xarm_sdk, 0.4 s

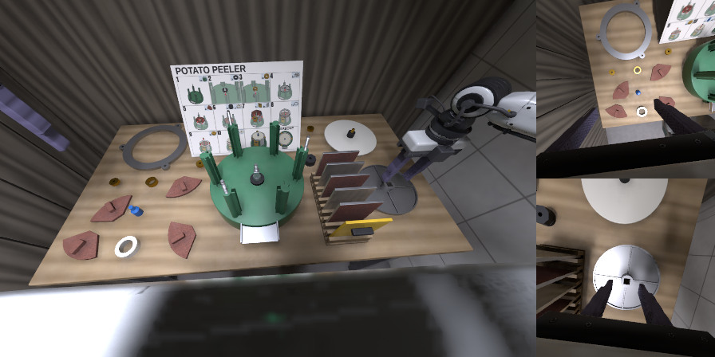R 433 -416 78, 0 0 -100, 2 -100 0, 58. L 410 454 282, 1 -1 -100, 3 -100 1, 128. Base. Head -3 56. Camera 141 -4 530, 56 -3 -83, -5 -100 0
right.set_servo_cartesian([433.4, -416.4, 78.0, 179.9, 0.0, 1.0])
right.set_gripper_position(388)
left.set_servo_cartesian([410.1, 454.0, 282.2, 179.6, -0.4, 1.6])
left.set_gripper_position(850)
base.move(0.0, 0.0, 0.0)
head.move(-3.0, 56.0)

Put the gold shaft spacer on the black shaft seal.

right.set_servo_cartesian([433.3, -416.2, 78.3, 179.8, 0.0, 1.0])
left.set_servo_cartesian([396.6, 486.1, 271.6, 178.0, -1.1, 7.8])
base.move(-0.1, 0.0, 0.0)
head.move(-2.9, 55.9)
